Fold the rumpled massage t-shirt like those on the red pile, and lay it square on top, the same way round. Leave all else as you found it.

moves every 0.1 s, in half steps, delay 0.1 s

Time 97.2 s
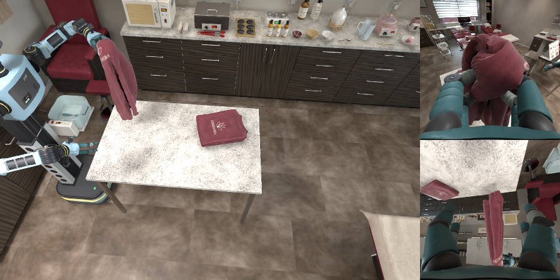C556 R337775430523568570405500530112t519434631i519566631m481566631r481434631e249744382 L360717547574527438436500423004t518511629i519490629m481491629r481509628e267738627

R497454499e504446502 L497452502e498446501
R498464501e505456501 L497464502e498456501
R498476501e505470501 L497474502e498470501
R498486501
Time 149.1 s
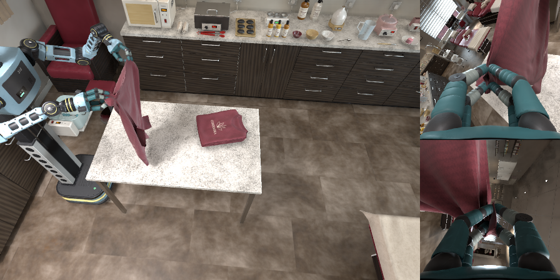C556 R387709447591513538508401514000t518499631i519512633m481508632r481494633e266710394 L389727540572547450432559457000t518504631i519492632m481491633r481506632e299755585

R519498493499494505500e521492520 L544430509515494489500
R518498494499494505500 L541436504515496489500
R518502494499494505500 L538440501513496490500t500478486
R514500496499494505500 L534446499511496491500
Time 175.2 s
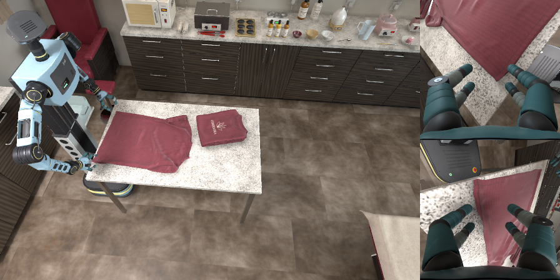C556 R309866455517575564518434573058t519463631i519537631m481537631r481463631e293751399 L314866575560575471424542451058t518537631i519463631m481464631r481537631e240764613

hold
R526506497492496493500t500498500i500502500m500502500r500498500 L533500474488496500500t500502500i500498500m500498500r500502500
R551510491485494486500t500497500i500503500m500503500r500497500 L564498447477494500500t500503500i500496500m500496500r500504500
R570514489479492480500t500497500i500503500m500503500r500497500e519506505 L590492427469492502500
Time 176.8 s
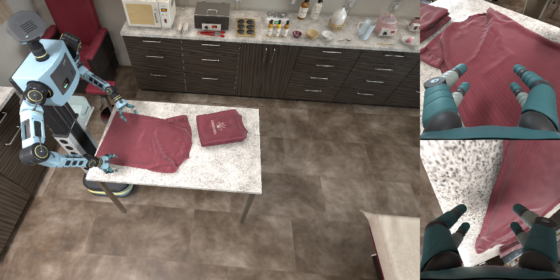C556 R346867448531588535488467594079t519453631i519547631m481547631r481453631e298754401 L362852537556560442425507434079t518548631i519453631m481453631r481547631e267794600

R555480496480492493500t500497500i500503500m500503500r500497500e516500504 L569454455489500509500t500503500i500497500m500496500r500503500
R554478497483492494500 L566452459491500508500
R552478498483490494500t500497500i500503500m500503500r500497500 L564450463493500508500t500503500i500496500m500496500r500504500
R547476498482490497500 L562450467493498508500
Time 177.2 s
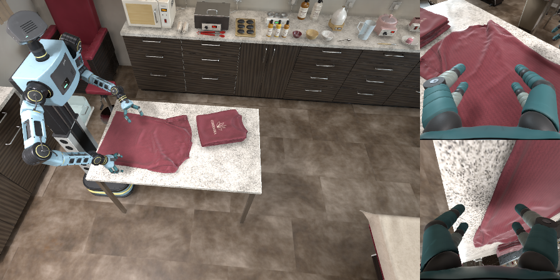C556 R356864447532591527482478596084t519450631i519550631m481550631r481450631e301754402 L374844529553559439425499434084t518550631i519450631m481450631r481550632e276798593

R544474495483490498500t500497500i500504500m500504500r500496500 L559450470495498507500t500503500i500496500m500497500r500504500
R541472495483490498500i500503500 L558450473497496506500
R537472497486490499500t500497500i500504500m500504500r500496500 L557448479499496505500t500504500i500497500m500497500r500503500
R536470498487488501500 L557446483501494506500
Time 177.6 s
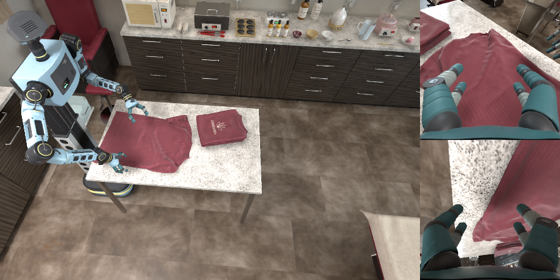C556 R363860446532593520476488596090t519447631i519553631m481553631r481447631e304753402 L384836524551560438426494433090t518553632i519447632m481447632r481553632e286800587

R534468499487488501500t500497500i500503500m500503500r500497500 L557444487501492506500t500503500i500497500m500496500r500503500e553506460
R534466499487488501500 L558444492503490505500e553502460
R532466500488488503500t500497500i500503500m500503500r500497500 L555442496503488505500t500503499i500496499m500496499r500504499e551500461
R529466502489488504500 L556440500504488502500e553496464
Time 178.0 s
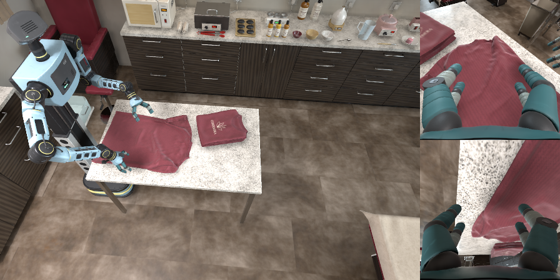C556 R369855445530594515470495595096t519444631i519556631m481556631r481444631e307751403 L394827521552562441429492430096t518556632i519444632m481443632r481556632e294801581

R526466501489488504500t500497500i500503500m500503500r500497500 L556438505504486502500t500503500i500497500m500497500r500504500
R523464503489488504500 L557436506504484502500i500498500m500498500r500502500
R523462503490486506500t500497500i500503500m500503500r500497500 L559434510505482501500t500503500i500497500m500497500r500503500
R521462504492486507500 L557432515504480500500e567488503
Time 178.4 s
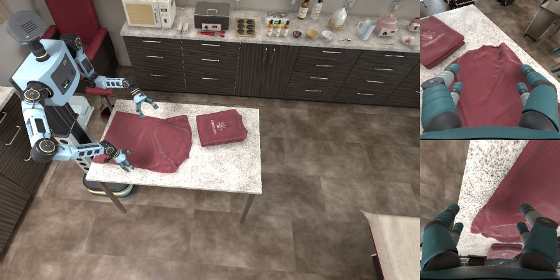C556 R374850445527596511463500593103t519441631i519559631m481559631r481441631e310749403 L404817522555565447435493424103t518560631i519441631m481440631r481560631e304800576

R518460503492486507500t500497500i500503500m500503500r500497500 L556430521505478497500t500503500i500497500m500497500r500503500e578484543
R516460504492486507500e518480503 L553430527505476497500e587476574
R513458506493484508500t500497500i500503500m500503500r500497500 L552426530504474495500t500503500i500497500m500497500r500503500e594464586
R511458507495484507500 L551424533502474496500e595454584
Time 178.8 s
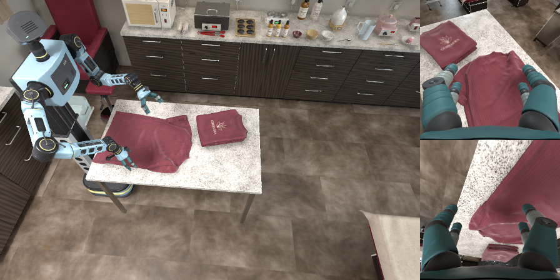C556 R377844445523597509456502590109t519438631i519562631m481562631r481438631e312747404 L413807524561566455444496417109t518563631i519438631m481437631r481562631e313798581

R509458508496482509500t500497500i500503500m500503500r500497500 L552422537501472495500t500503500i500497500m500497500r500503500e592444579
R507456508498482508500 L551418540500470493500e587436570
R506456506498482508500 L547418542499472491500e576434560
R502468503 L531438533500480493500e553450539
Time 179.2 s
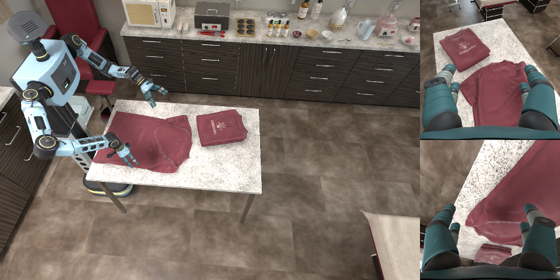C556 R379836446517598508446502584112t519434631i519566631m481566631r481434631e314743404 L424793531570564469460499408112t518566631i519434631m481434631r481566631e332787597

hold
L502488508
hold
hold
